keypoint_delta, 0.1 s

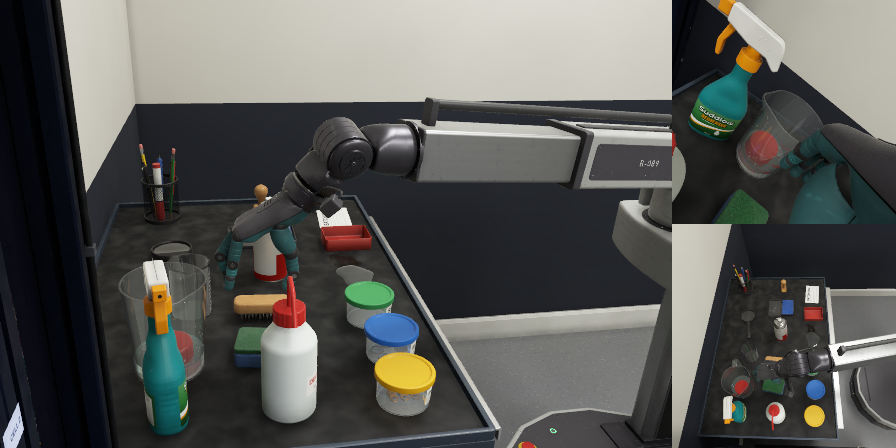R -101 429 808, -3 100 -1, -100 -3 -4, 69, tips 15 6 122, 21 89 123, 4 90 123, -13 91 120, -28 90 104. Camera 565, 1 38 92, 100 -3 0

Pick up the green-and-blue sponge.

R504509500512498502503504504t500500500i500500500m499500500r500500500l500501500
